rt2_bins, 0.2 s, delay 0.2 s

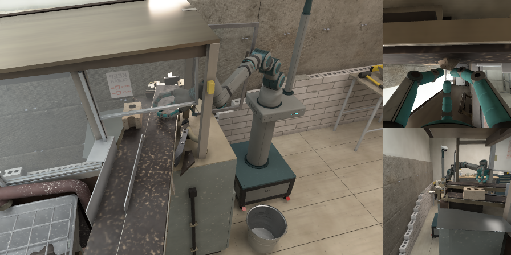R 354 -803 1211, -27 -83 -48, 75 -50 44, 24, tips 0 -20 179, 17 9 179, -23 13 179. Camera 1451 -902 1965, -76 18 -62, 24 97 -2

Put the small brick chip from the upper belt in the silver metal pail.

0 129 128 128 127 129 128 222 128 128 128 128 128 128 128 128 128
